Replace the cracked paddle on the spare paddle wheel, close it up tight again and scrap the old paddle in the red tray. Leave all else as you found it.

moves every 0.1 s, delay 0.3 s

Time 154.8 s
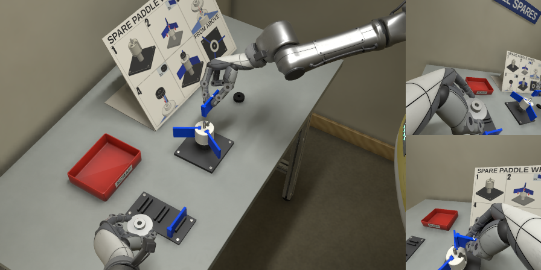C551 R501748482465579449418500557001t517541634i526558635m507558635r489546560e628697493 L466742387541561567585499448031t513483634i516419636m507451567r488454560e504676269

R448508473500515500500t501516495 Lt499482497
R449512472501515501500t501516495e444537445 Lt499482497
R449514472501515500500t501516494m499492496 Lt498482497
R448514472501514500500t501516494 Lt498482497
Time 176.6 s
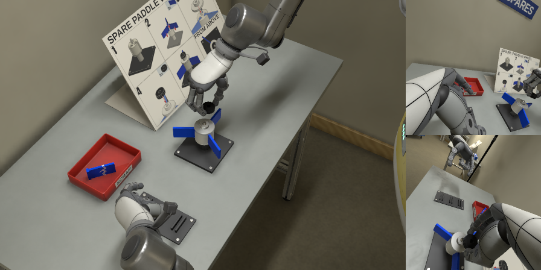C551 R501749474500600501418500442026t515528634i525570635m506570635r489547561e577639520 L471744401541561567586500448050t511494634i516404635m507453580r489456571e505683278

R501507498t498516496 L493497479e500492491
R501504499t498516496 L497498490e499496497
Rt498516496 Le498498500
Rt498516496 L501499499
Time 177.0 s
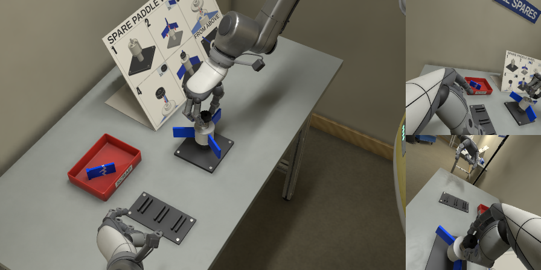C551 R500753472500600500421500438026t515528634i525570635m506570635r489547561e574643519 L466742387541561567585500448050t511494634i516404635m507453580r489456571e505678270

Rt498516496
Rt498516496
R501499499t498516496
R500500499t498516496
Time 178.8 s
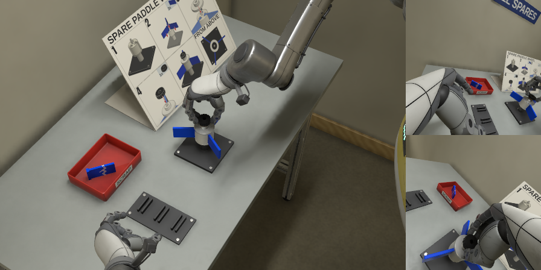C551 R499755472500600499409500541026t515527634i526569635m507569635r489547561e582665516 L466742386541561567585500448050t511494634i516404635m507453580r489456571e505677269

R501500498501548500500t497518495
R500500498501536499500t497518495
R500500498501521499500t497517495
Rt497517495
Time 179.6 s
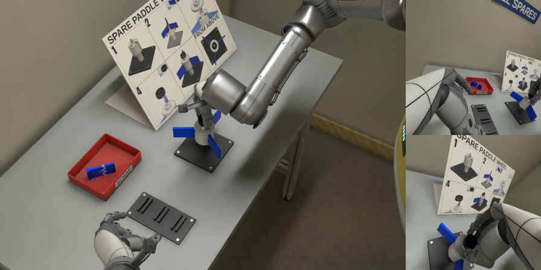C551 R500755472500600500481500598026t515527634i526570635m507570635r489547561e572687502 L466742386541561567585500448050t511494634i516404635m507453580r489456571e505677269

R501500499t500499500i500501500m500501500
R501499499
Ri500501500m500501500
R500499504t500499500i500501500m500501500
R498499509t500498500i500503500m500503500
R488499510t500497500i500503500m500504500e491494500 L501499499
R479499505
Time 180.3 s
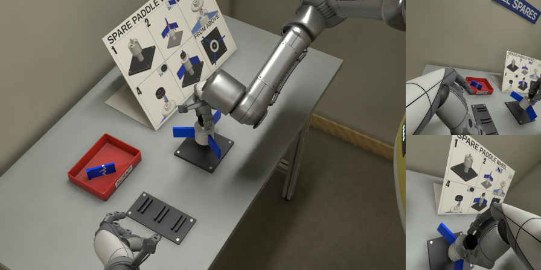C551 R500755472500600500481500598029t515526634i526572635m507571635r489547561e572686502 L465743386541561567585500448050t511494634i516404635m507453580r489456571e505677269

R481499487t501505499m500501500
R492499469t501508499
R507499474i500502500m500501500r500499503
R518498494t500502500i500503500m500502500r500498506e506501502
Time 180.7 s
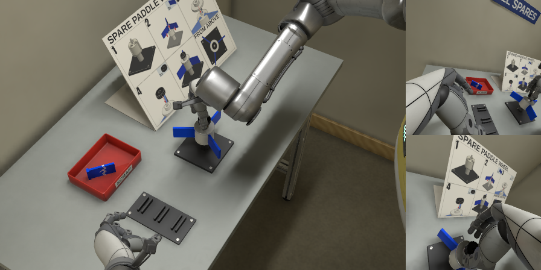C551 R494755474500600500481500598041t513518634i526574635m507575635r489547561e567686500 L466742386541561567585500448050t511494634i516404635m507453580r489456571e505677269

R527499506r500498506e515495511
R532500507e519495511
R532500502m498491498e519498508
R528500499i498495499m499491498e516499505
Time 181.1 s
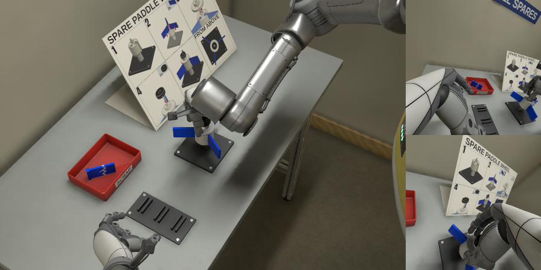C551 R496755468499600500480499598040t514524633i526577635m508583636r489545565e569688500 L465743386541561567585500448050t511494634i516404635m507453580r489456571e505677269

R513500512i497491499m500498500e510493508
R494500528i498491499m500501500e503486510
R480500522i500498500r500500501
R475499503i501501500r500499503
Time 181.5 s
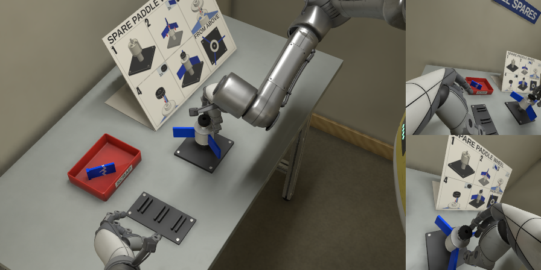C551 R508755469499600500480500598037t514524633i526580636m506575635r489544567e576686504 L466742387541561567585500448050t511494634i516404635m507453580r489456571e505677269

R472499493t500500501
R470498496t501507500
R478499484t502512500m501501501e477508486
R492499468t502512499e480513482
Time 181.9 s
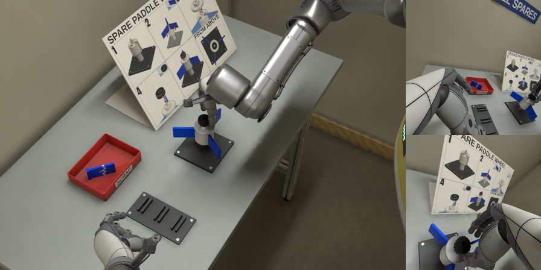C551 R500756475500600500480500598043t513517634i526576635m506577635r489543569e572685503 L466742387541561567585500448050t511494634i516404635m507453580r489456571e505677270

R508499474t501504499r500500501e493510489
R519498494t500499500e508502502
R527499507e517497510
R532500508m498495498e520496511
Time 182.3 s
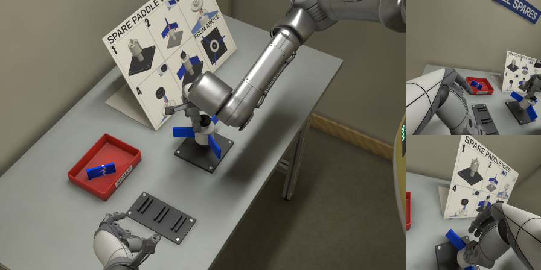C551 R493756467500600500481500598034t515527634i526577635m507578636r489543570e565689498 L465743387541561567585500448050t511494634i516404635m507453580r489456571e505677269

R532500502t500499500m497491497
R529501499m498491498
R513501511i498491499m500498500
R494500528i498491499m501501501
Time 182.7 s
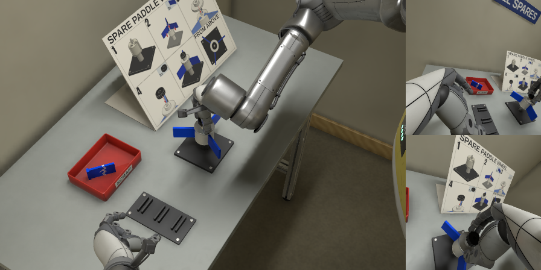C551 R502755470499600500480500598040t514525634i527583636m507580636r489543571e573687502 L465742387541561567585500448050t511494634i516404635m507453580r489456571e505677269

R480499522i499498500e491490504
R475499503i500501500e480499494
R472499493m500501500e475504489
R470499496
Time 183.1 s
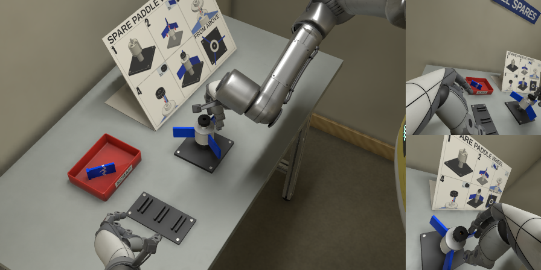C551 R505756476500600500481500598035t514524634i525575635m507576635r489543571e576684505 L466742386541561567585500448050t511494634i516404635m507453580r489456571e505677269

R478499484t502511499
R491499469t502512499
R508499474t501504500
R519498494t500499500e507501502
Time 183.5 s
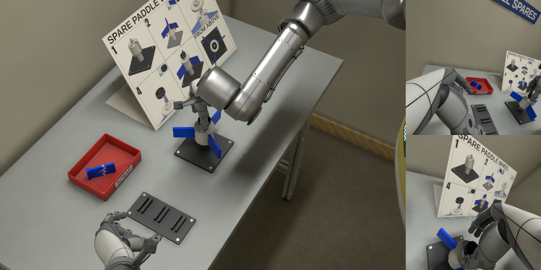C551 R494756474500600500481500598042t513519635i525577635m507577635r489543571e567686501 L466743386541561567585500448050t511494634i516404635m507453580r489456571e505677269

R527498507e516495511
R532500507m498495499e519495511
R532500501m498491498
R528500499m499492498
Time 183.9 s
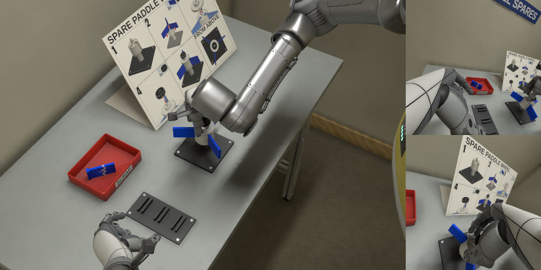C551 R496755468499600500480499598038t514525634i525577635m508584637r489543571e569688500 L465743386541561567585500448050t511494634i516404635m507453580r489456571e505677269

R513501512i498491499m500499499
R494500528i499491499m500501500
R480500521i500498500e491490504
R475499503i500501501e480500494
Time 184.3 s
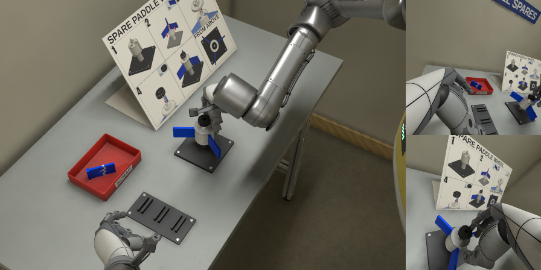C551 R508756469499600500480500598037t514524634i526580635m506575635r489543571e576686504 L466742387541561567585500448050t511494634i516404635m507453580r489456571e505677269

R472499493e476505489
R470498496i500501500e476504488
R478499484t502511500e477508485
R492499469t502512500e481514482
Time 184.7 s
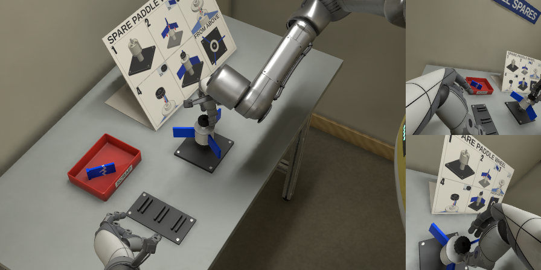C551 R500756475500600500480500598044t513517634i525576636m506577635r489543571e571685503 L466742387541561567585500448050t511494634i516404635m507453580r489456571e505677269

R508499474t501504500
R519498494t500499500
R527499507
R532500507m499495499
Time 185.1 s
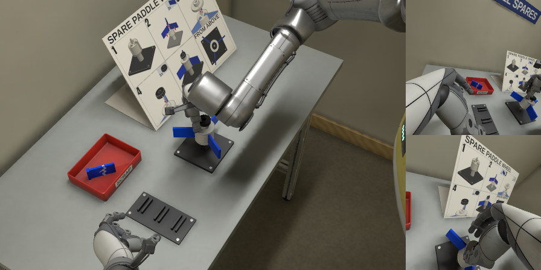C551 R493756467500600500481500598034t515527634i525577635m507577635r489543571e565689498 L465743386541561567585500448050t511494634i516404635m507453580r489456571e505677269

R532500501m499492499
R528501499m500493499e514498506
R513501511i499492499m500499500e508491508
R494499528i499492499m500501500e502485510
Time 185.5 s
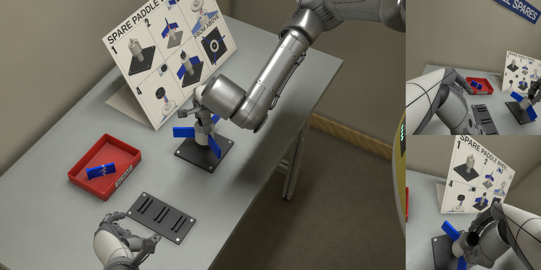C551 R502756470499600500480500598040t514525634i527583636m507579636r489543571e574688502 L465742387541561567585500448050t511494634i516404635m507453580r489456571e505677269

R480499522i500498500e492491503
R475500503i500501500e481502493
R472499493e476506488
R470498495e476505488
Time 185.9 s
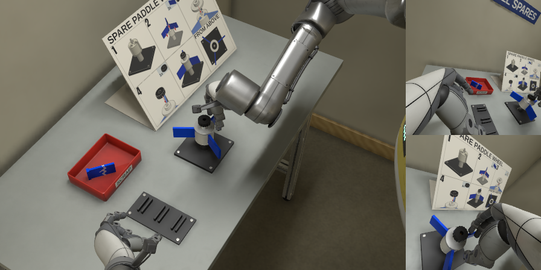C551 R505756476500600500481500598035t514524634i525576635m507577635r489543571e575684505 L466742386541561567585500448050t511494634i516404635m507453580r489456571e505677269

R478499484t502511499e478509485
R492499469t502512498e481515481
R508499474t501504499e494511489
R519498494t500499500e508502502
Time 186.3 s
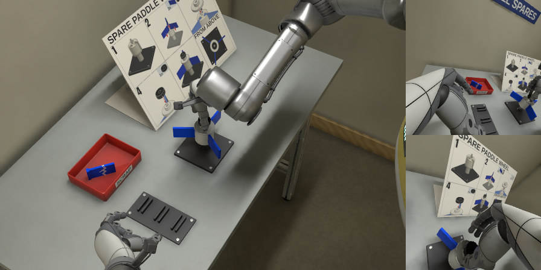C551 R493756473500600500481500598039t514522635i526577635m507577635r489543571e567686500 L465743386541561567585500448050t511494634i516404635m507453580r489456571e505677269

R527499507e517496510
R532500507
R532500501m498491498
R528501499m499492498
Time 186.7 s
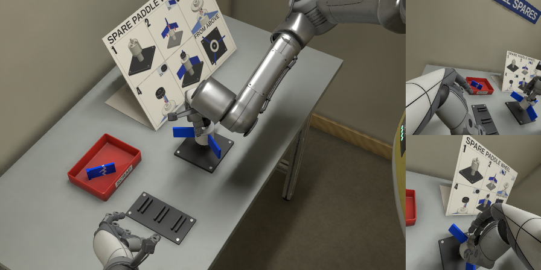C551 R496756468499600500480499598038t514526634i526577635m508583637r489543571e569688500 L465743386541561567585500448050t511494634i516404635m507453580r489456571e505677269

R512501512i498491499m500499499
R494500527i499491499m500501500e502486510
R481499516i500498500m500502501e489492502
R478499493i500501500e479505490
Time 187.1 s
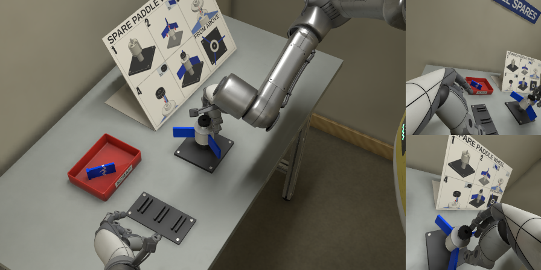C551 R508756469499600500480500598037t514524634i526580635m506575635r489543571e576687504 L466742387541561567585500448050t511494634i516404635m507453580r489456571e505677269

R485499483e482510487
Re491505493
hold
R502499499
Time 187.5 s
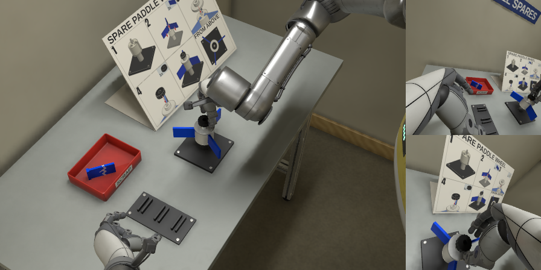C551 R501756473500600500481500598037t514523634i525576635m506577635r489543571e571686502 L465743387541561567585500448050t511494634i516404635m507453580r489456571e505677269

hold
hold
hold
R500500500
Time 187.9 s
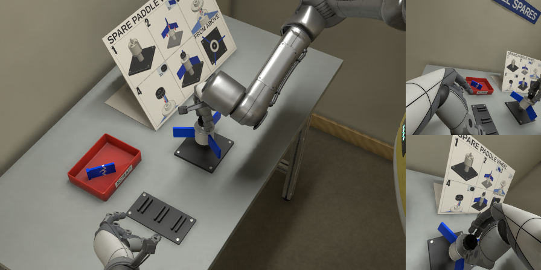C551 R500756472500600500481500598036t514524634i525577635m506577635r489543571e571686502 L466742386541561567585500448050t511494634i516404635m507453580r489456571e505677269

R501500500
hold
hold
hold
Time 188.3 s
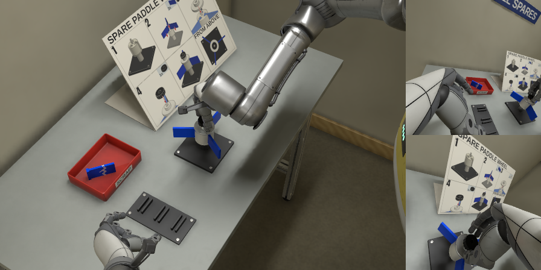C551 R500756472500600500481500598036t514524634i525577635m506577635r489543571e571686502 L465743386541561567585500448050t511494634i516404635m507453580r489456571e505677269

R500499505
R497499510
R487499510
R478499504
R481499485t502509500e478507486
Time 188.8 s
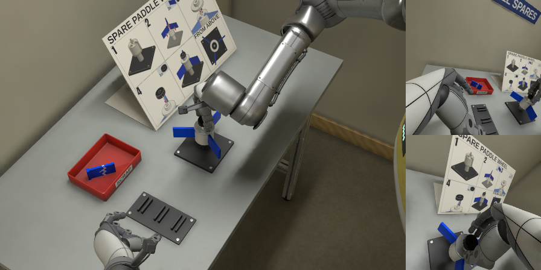C551 R499757473500600500481500598038t514522634i525577635m506577635r489543571e572686503 L465742386541561567585500448050t511494634i516404635m507453580r489456571e505677269

R492499468t502510499e480512483
R508499476t501504500
R519498496t500499500
R528499507
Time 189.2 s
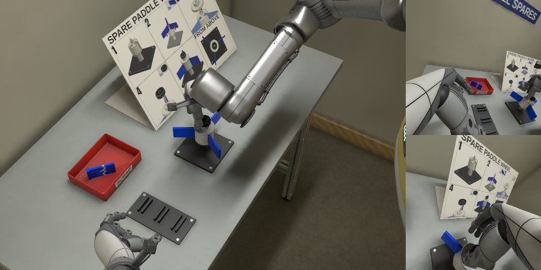C551 R493757471500600500481500598037t514524634i525577635m506577635r489543571e565688498 L465743386541561567585500448050t511494634i516404635m507453580r489456571e505677269

R533500507
R532500501m499491498
R527500500m500493498e514497506
R510500513i499492500m500499500e507490509
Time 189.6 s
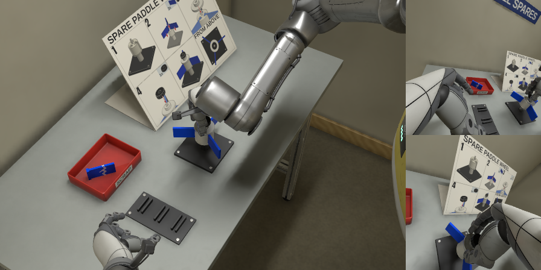C551 R500756469499600500480499598041t514524634i526579635m507584637r489543571e572688501 L465743386541561567585500448050t511494634i516404635m507453580r489456571e505677269

R491499528i499493499m500501500e501485510
R479500520i500499500e490493502
R475500502i500501500m500501500e481502492
R472499494e476506488
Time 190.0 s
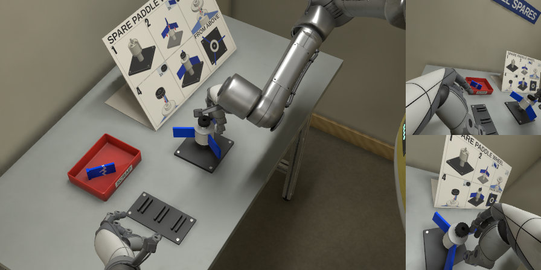C551 R506757475500600500481500598036t514524634i525576635m507576635r489543571e576684505 L466742386541561567585500448050t511494634i516404635m507453580r489456571e505677269

R470498495t501507499e476505488
R478498482t502513499e478510484
R493499468t502513499e482514482
R509499476t501504500
